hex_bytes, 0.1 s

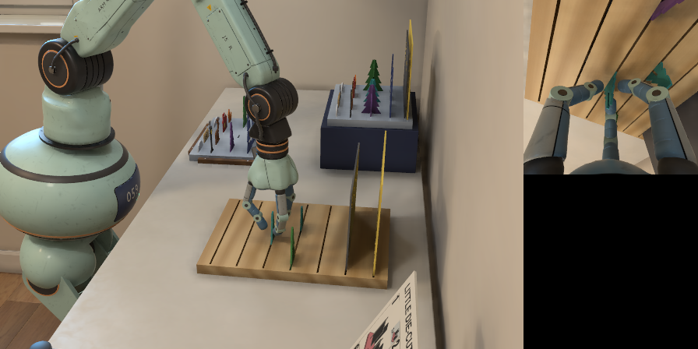R 6 658 1170, 0 100 0, 98 0 -19, 24, tips 0 -20 146, 17 10 147, -17 10 147. Base. Camera 712, -1 43 90, 100 3 0

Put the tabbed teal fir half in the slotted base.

7FE7FE806800800800D5B800800800800800800800800800800800800
